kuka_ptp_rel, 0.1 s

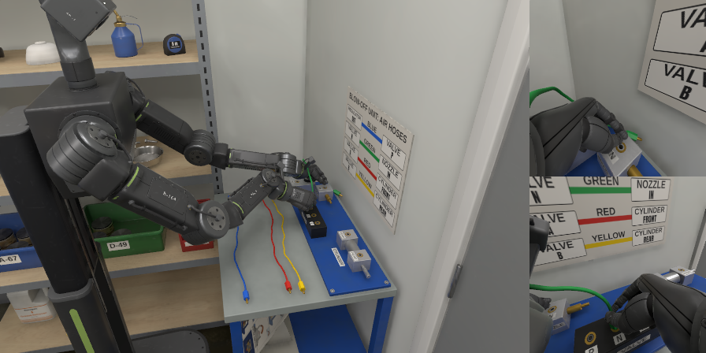R joints 40 0 -59 62 -17 -55 128, 636 60 87, 49 52 -70, 73 -68 0, 0, tips 17 32 104, 14 46 105, 5 37 56, -8 34 50, -18 34 45. L joints 43 1 -23 40 -32 -42 122, 734 180 73, 65 -28 -70, -40 -92 -1, 0, tips 8 -40 102, 18 -38 103, 6 -36 57, -8 -34 50, -18 -34 46. Torso joints 870. Base. Camera 276 -891 767, 18 85 -50, 97 -22 -3

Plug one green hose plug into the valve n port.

R: SET_thumb({thumb_x -0.4, thumb_y 0.9, thumb_z -0.9})
R: SET_index({index_x -0.8, index_y -1.4, index_z -0.6})
R: SET_middle({middle_x 0.0, middle_y -0.1, middle_z 0.9})
